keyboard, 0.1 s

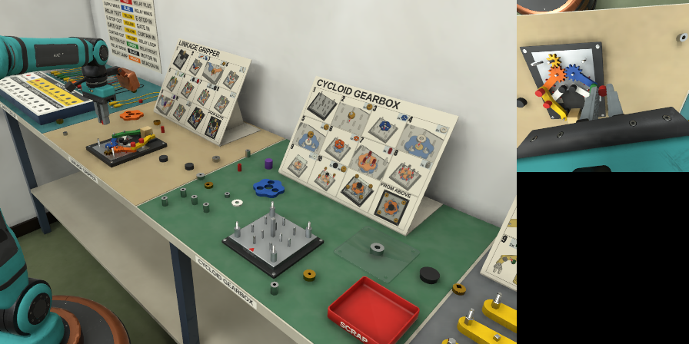R -514 562 1322, -1 100 0, -81 -1 58, 15. Base. Camera 1498, 0 50 87, 100 0 0

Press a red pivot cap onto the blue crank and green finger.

> d5 f4 s1 x15
